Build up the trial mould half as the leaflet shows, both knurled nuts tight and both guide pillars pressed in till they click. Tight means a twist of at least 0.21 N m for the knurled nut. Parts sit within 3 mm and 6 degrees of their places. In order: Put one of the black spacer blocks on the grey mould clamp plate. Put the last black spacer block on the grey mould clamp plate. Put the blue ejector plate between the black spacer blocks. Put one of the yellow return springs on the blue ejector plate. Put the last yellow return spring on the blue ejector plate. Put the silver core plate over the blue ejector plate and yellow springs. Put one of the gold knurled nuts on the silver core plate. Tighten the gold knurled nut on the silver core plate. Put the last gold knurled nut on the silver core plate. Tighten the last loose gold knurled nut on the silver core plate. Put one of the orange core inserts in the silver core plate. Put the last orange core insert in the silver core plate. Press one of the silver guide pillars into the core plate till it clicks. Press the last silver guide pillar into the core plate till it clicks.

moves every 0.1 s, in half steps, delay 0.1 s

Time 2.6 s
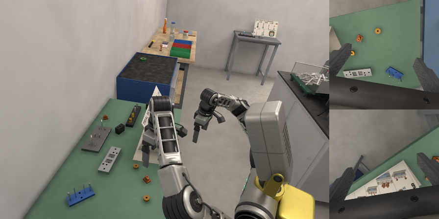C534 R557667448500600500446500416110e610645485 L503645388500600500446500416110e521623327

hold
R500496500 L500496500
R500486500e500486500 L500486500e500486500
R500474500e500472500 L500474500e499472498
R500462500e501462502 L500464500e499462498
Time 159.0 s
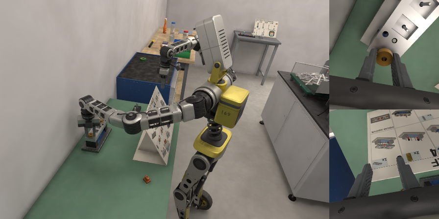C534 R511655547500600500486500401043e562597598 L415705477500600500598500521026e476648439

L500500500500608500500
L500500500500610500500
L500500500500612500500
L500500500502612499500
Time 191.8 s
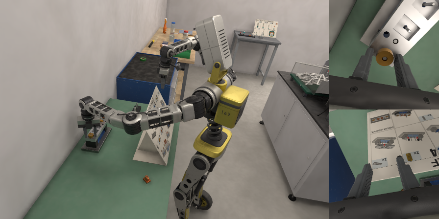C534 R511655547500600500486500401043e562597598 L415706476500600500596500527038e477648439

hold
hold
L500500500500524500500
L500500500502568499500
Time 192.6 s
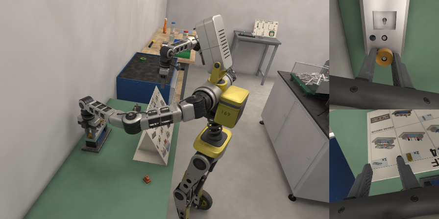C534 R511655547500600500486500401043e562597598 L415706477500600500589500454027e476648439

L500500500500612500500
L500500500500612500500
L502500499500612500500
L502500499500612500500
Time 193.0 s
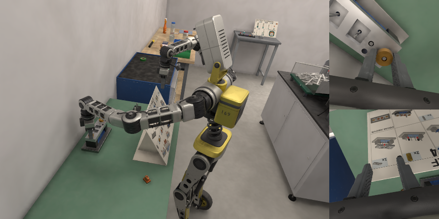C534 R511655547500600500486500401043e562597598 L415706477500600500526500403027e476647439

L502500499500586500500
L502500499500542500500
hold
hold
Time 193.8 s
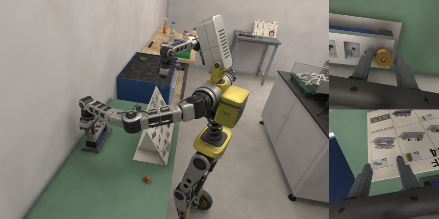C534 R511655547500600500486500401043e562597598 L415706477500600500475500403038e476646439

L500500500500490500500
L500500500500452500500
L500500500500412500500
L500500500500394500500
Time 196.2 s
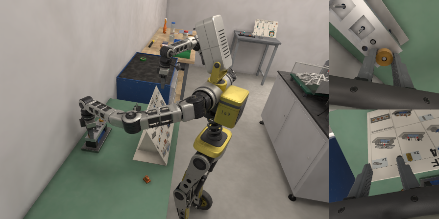C534 R511655547500600500486500401043e562597598 L415706477500600500541500409028e476647439

L502498499500600500500
L502498499500564500500
hold
hold
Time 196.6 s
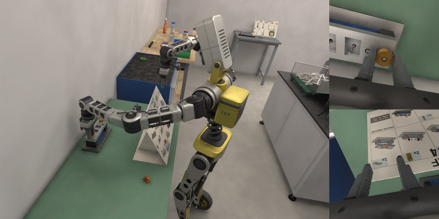C534 R511655547500600500486500401043e562597598 L415706477500600500485500401028e476647439

hold
L501498497500520500500
L501498497500538500500
L501498497500528500500
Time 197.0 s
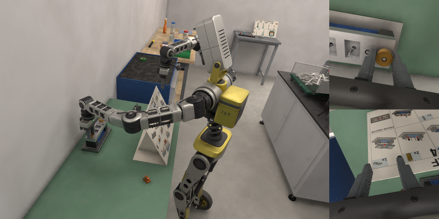C534 R511655547500600500486500401043e562597598 L415706477500600500475500403028e476647439

L501500497500510500500
hold
hold
L501500497500500500515
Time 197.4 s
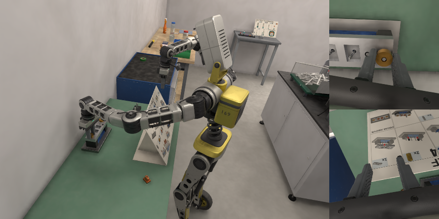C534 R511655547500600500486500401043e562597598 L415706477500600500467500406027e476646439

L501500497500500500511
hold
hold
L498500501500478500500
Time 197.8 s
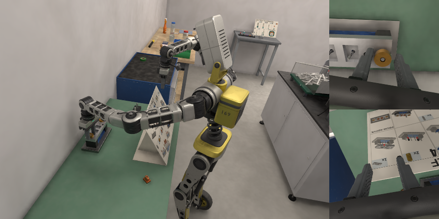C534 R511655547500600500486500401043e562597598 L415706476500600500467500406038e476646438

L498500501500442500500
L501500502500418500500
L503500501500410500500
L500500500500428500462
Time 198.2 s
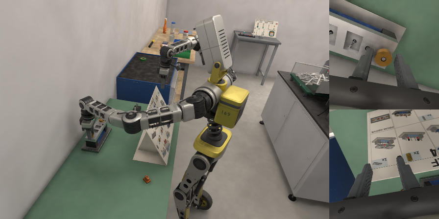C534 R511655547500600500486500401043e562597598 L415706477500600500511500401038e476647439

L499500498500464500500
hold
hold
L501500497499514498500
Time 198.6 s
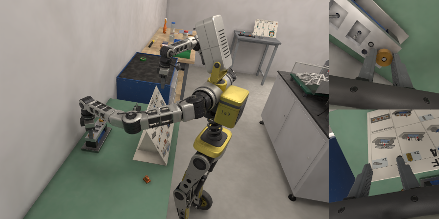C534 R511655547500600500486500401043e562597598 L415706477500600500534501406026e476647439

L501500497499540498500
L501500497500546500500
L501500497500528500500
hold
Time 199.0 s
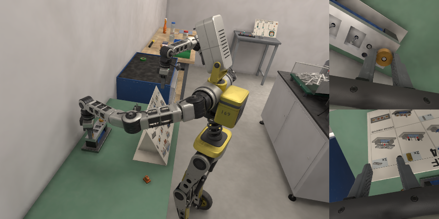C534 R511655547500600500486500401043e562597598 L415706477500600500514500401026e476647439

hold
L501500497498506501515
hold
hold
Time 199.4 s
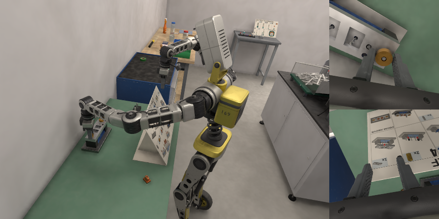C534 R511655547500600500486500401043e562597598 L415706477500600500512500401041e476647439

hold
L500496500
L502474499
L506452491500500500513
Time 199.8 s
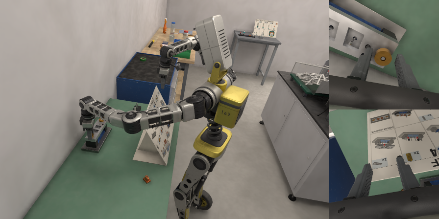C534 R511655547500600500486500401043e562597598 L415705476500600500511500401041e476647439

L526460467502494499500
L549482440502486499500
L565502420500482500500
L570514417500482500500
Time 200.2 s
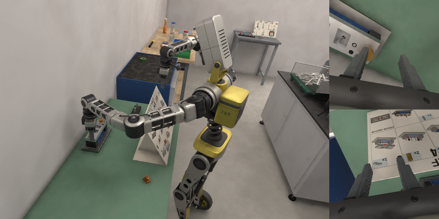C534 R511655547500600500486500401043e562597598 L422698467499600500518500402054e480644428

L572522416501482497500
L570526417501482497500
L570526417500482500500
L570524417500482500500
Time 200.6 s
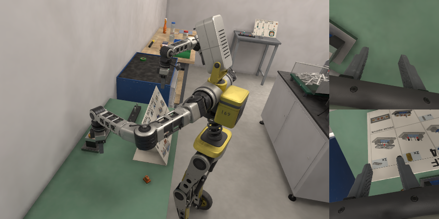C534 R511655547500600500486500401043e562597598 L437703449500600500531500405054e493640408

L571522419501480497500
L573522425501480497500e569460451
L578524433500480500500e571462459
L586524442500480500500
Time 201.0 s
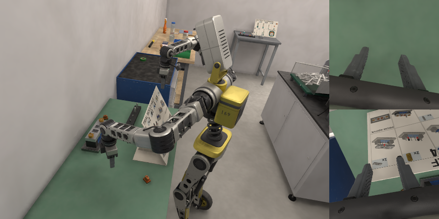C534 R511655547500600500486500401043e562597598 L453708432500600500544500410054e508631395

L595524456499482498500
L600524471499482498500
L603522486500484500500
L604520495502484499500e558466491
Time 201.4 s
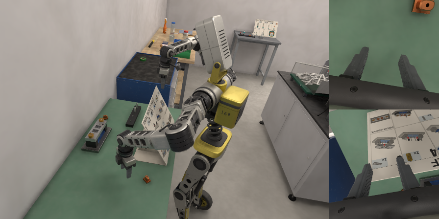C534 R511655547500600500486500401043e562597598 L471713424500600499555500417054e523621389

L597518507502486499500e546474494
L584516513500490500500e534480497
L561512513500492500500
L539508508
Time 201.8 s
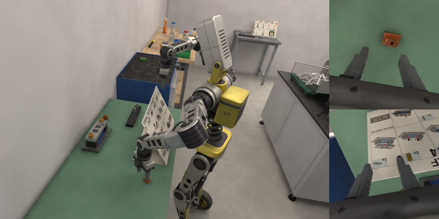C534 R511655547500600500486500401043e562597598 L493717425499600500564500423054e533615388

L518502505
hold
L500500500
hold
L500504500
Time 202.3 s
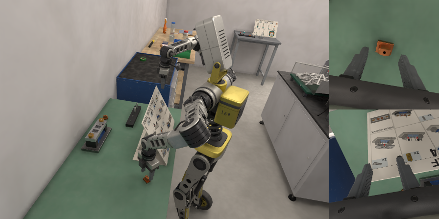C534 R511655547500600500486500401043e562597598 L497718425500600500565500424054e534614388

L499518498
L499530498499500498500
L499532498
L500526500
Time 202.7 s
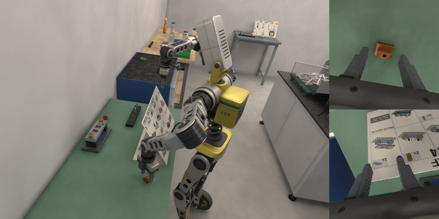C534 R511655547500600500486500401043e562597598 L497722425500600500565500424054e532616388

L500514500
hold
hold
L500498500500500500460
L500498500500500500460
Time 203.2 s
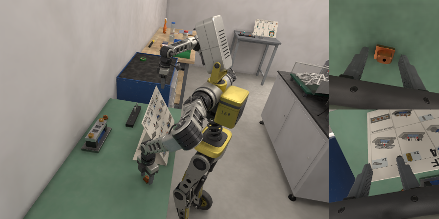C534 R511655547500600500486500401043e562597598 L497725425500600500565500424054e529617388

L500500500500500500460
L500500500500500500476
hold
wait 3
L500478500
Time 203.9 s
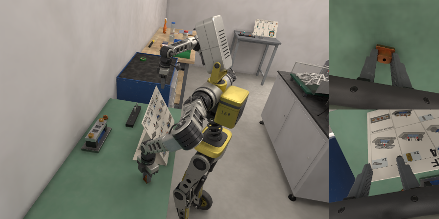C534 R511655547500600500486500401043e562597598 L497725425500600500565500424024e529617388

L500456500
L500442500
L501442502e542478499
L499462503
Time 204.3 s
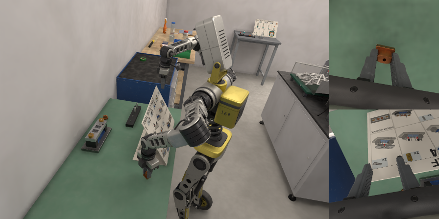C534 R511655547500600500486500401043e562597598 L497715425500600500565500424024e534613388

L498486501
hold
hold
L500476500
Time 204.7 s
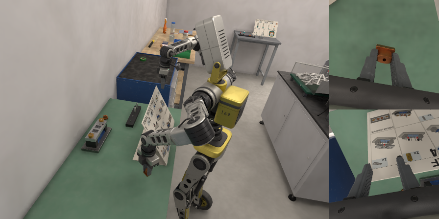C534 R511655547500600500486500401043e562597598 L497712425500600500565500424024e538611388

L498448501
L490424506
L477410512
L460408519500498500500e507502500
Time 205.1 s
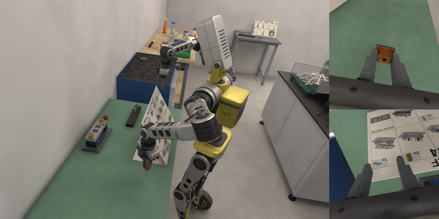C534 R511655547500600500486500401043e562597598 L495699426500600500565500424024e543608388

L442416521500494500500e478516495
L425434527500486500500
L412454533500478500500
L403472538500478500500
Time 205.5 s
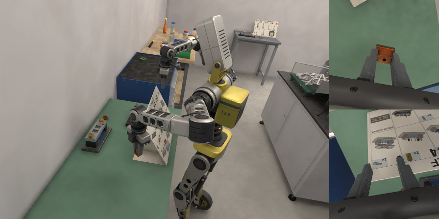C534 R511655547500600500486500401043e562597598 L482683431500600499570499429024e539610388

L400482540501480502500
L400492540501480502500
L401500538500480500500
L401502538500482500500
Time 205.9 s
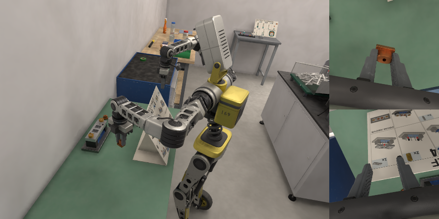C534 R511655547500600500486500401043e562597598 L460680440501600500581499441024e517620392

L402500539499482503500
L402500539499482503500
L399500539499482503500
L399502539499482503500
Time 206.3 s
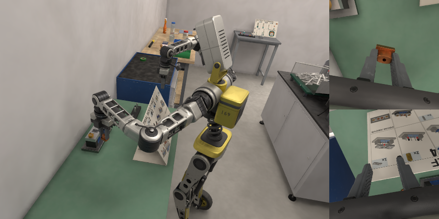C534 R511655547500600500486500401043e562597598 L439680449501600501588499453024e497638403

L404506536499482503500
L420526530497486502500
L437544524497490502500
L461548513
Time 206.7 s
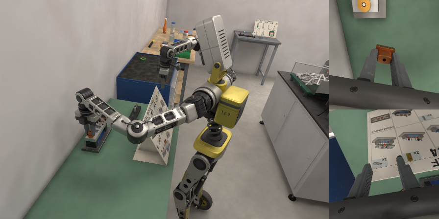C534 R511655547500600500486500401043e562597598 L421684456502600500593498464024e483647423

L482538502499498503500
L494520499
hold
hold
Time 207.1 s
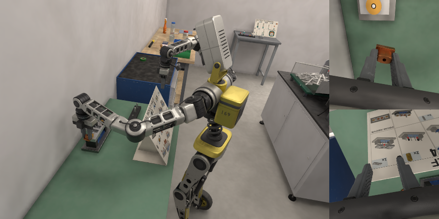C534 R511655547500600500486500401043e562597598 L417691457501600500594499465024e481649428

hold
hold
L500472500
L501444502
L500418504
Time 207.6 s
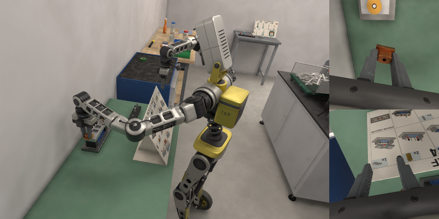C534 R511655547500600500486500401043e562597598 L417689457501600500594499465024e481648428

L499404510e486456516
L499396520e485442521
L499398532500498500500e482432528
L497412552500490500500e485432540
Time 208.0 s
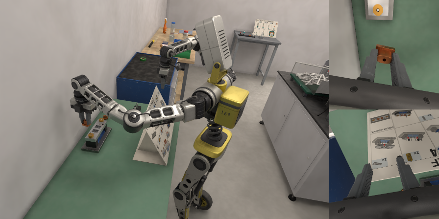C534 R511655547500600500486500401043e562597598 L417666461500600500594500465024e478639431

L498430570500482500500e486436549
L497462588500480500500e486452559
L497492595500480500500e490474561
L499528587500482500500e490502551
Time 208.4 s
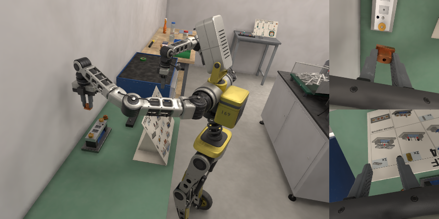C534 R511655547500600500486500401043e562597598 L417654477501600500597499478024e475626441

L499554569501486502500e492522531
L500574540e495534508
L500582519
L502588506
